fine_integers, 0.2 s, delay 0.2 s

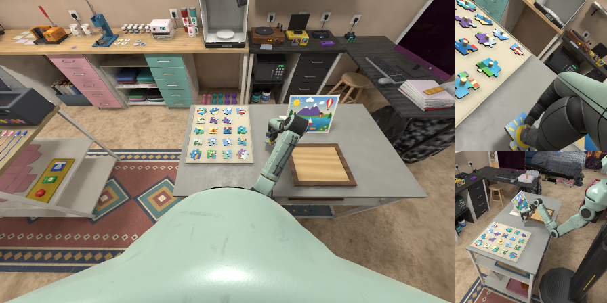R 625 -253 81, 0 -1 -100, 100 7 0, 0, tips 19 43 148, 22 68 150, 8 54 76, -14 51 68. Base. Head 0 57. Camera 99 -18 755, 54 1 -84, 0 -100 -1
62507,-25271,8146,21385,22905,-104,0,1887,4298,14824,2169,6773,15010,812,5404,7606,-1392,5126,6754,0,0,0,0,9999

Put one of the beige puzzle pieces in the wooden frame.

59851,-32016,7827,18475,25410,-82,30,2044,5496,14434,2371,5540,14583,810,5400,7588,-1390,5129,6746,-7,1,0,-10,9998
